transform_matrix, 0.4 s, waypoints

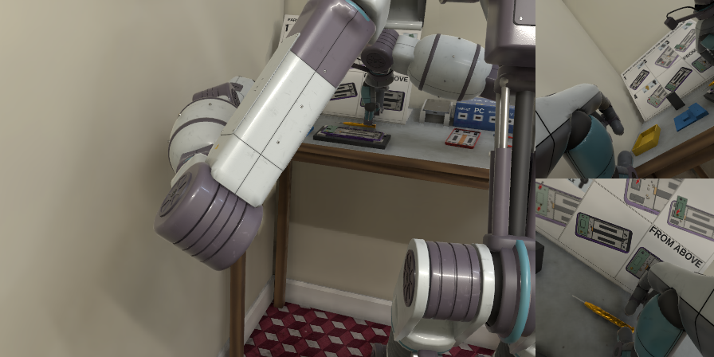R 669 182 832, 0 0 -100, 99 -15 0, 10, tips 24 37 133, 26 80 136, 9 54 93. L 471 499 879, 68 7 -73, -73 4 -68, 15, tips 24 -33 133, 26 -83 135, 8 -54 93. Base. Camera -870 237 1254, 92 13 -37, 16 -99 3
right matrix: 0.154 0.988 0.003 0.669 0.988 -0.154 -0.003 0.182 -0.002 0.004 -1.000 0.832; gripper: 0.010; thumb: 0.024 0.037 0.133; index: 0.026 0.080 0.136; middle: 0.009 0.054 0.093
left matrix: 0.021 -0.731 0.682 0.471 -0.997 0.036 0.069 0.499 -0.075 -0.682 -0.728 0.879; gripper: 0.015; thumb: 0.024 -0.033 0.133; index: 0.026 -0.083 0.135; middle: 0.008 -0.054 0.093
base: 0.000 0.000 0.000

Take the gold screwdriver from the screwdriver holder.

right matrix: 0.154 0.988 0.003 0.669 0.988 -0.154 -0.003 0.182 -0.002 0.004 -1.000 0.828; gripper: 0.009; thumb: 0.024 0.038 0.133; index: 0.026 0.079 0.136
left index: 0.026 -0.084 0.135
